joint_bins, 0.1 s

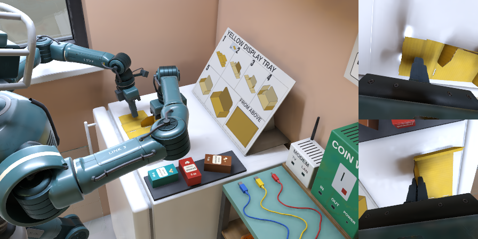R joints 99 15 -98 77 -81 86 -20, 515 -38 82, 0 0 -100, -99 16 0, 1. L joints 85 45 -89 98 -92 76 -134, 495 164 27, 9 -18 -98, -15 -97 17, 0. Torso joints 339. Base. Camera -17 -833 893, 46 63 -63, 81 -58 1

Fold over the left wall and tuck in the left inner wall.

128 128 128 128 128 128 128 0 131 127 125 122 128 139 121 1 128 128 128 128
